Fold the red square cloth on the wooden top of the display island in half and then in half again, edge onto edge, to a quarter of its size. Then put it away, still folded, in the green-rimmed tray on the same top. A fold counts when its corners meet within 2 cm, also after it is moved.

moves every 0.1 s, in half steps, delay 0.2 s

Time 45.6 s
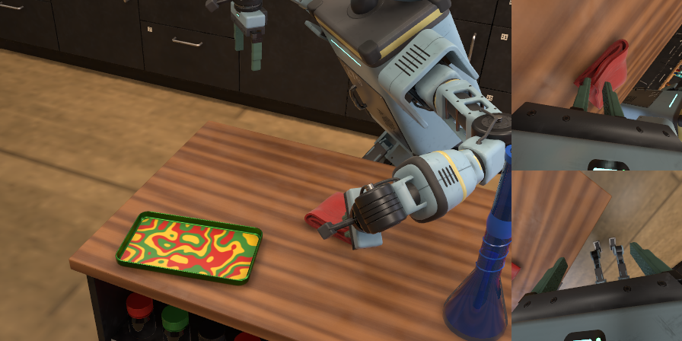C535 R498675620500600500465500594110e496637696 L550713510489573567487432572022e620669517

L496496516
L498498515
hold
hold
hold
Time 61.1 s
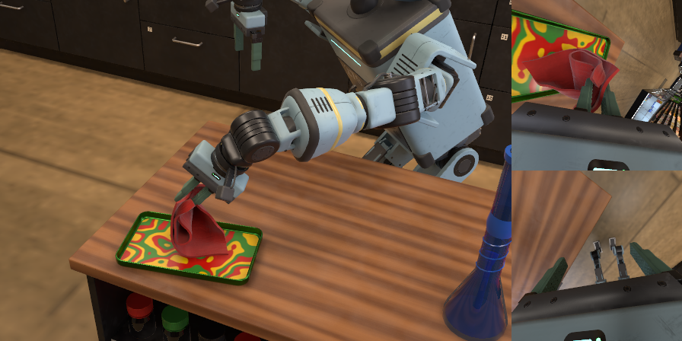C535 R498675620500600500465500594110e496637696 L465692499438577515425436517015e564656532

hold
hold
hold
hold
L501498498
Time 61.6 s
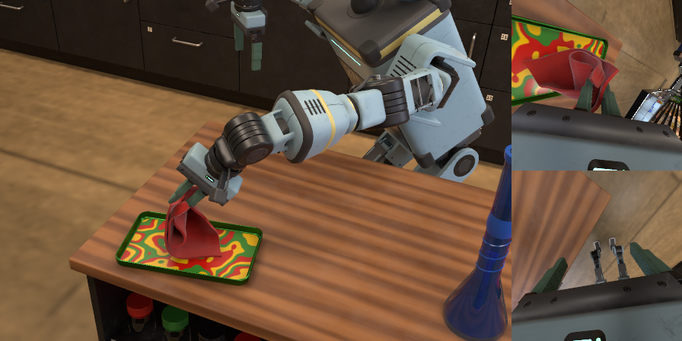C535 R498675620500600500465500594110e496637696 L465692499437577514425436517015e564656532

L506486490501502504500
L514476482502504508500
L525474467502502510500
L532482455503500512500
L534498454502500510500
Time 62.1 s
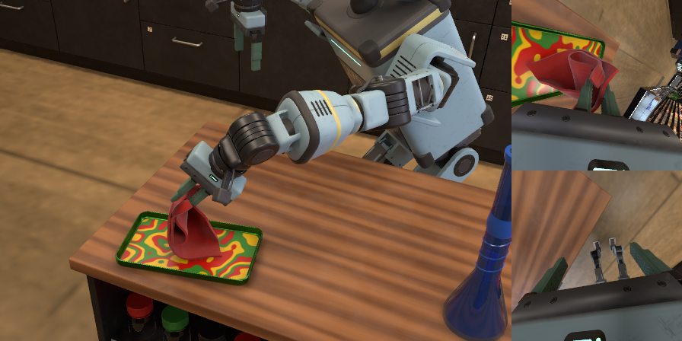C535 R498675620500600500465500594110e496637696 L467689496435574516428433518015e565656532

L530514463501500506494
L517526485500500500494
L504534507499500494495
L494538524498500490495
L491536531498500490495e512502497
